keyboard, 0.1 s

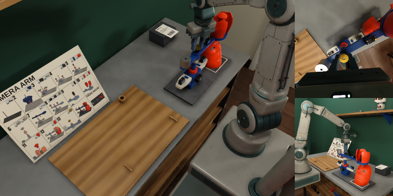R 216 698 846, -1 100 -1, 90 1 44, 28. Base. Camera 946, 0 78 63, 100 0 0

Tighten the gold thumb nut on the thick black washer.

> e13 x28
